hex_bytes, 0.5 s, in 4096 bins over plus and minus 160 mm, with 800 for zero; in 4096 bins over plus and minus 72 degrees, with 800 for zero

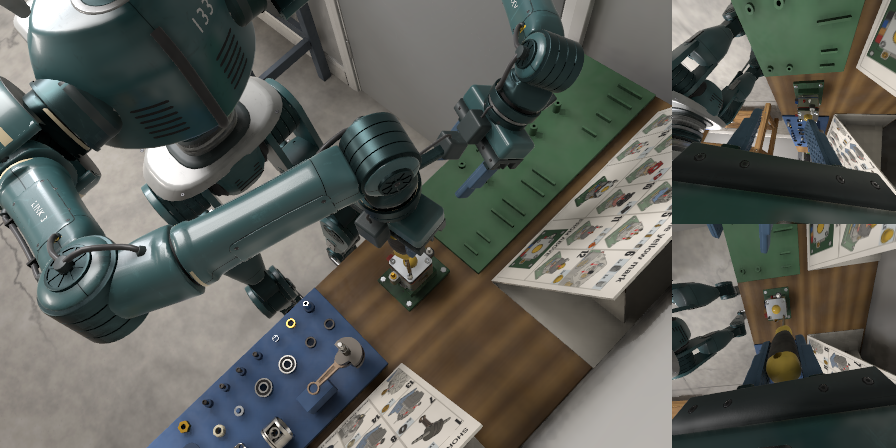R -50 647 269, -1 100 1, 75 1 -66, 33. L 28 728 400, -55 81 -20, 35 0 -94, 60. Base. Camera 888, -18 89 41, 98 20 0

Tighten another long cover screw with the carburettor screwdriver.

81F7E57E27FF801255FFE80080080080080080074E800800800
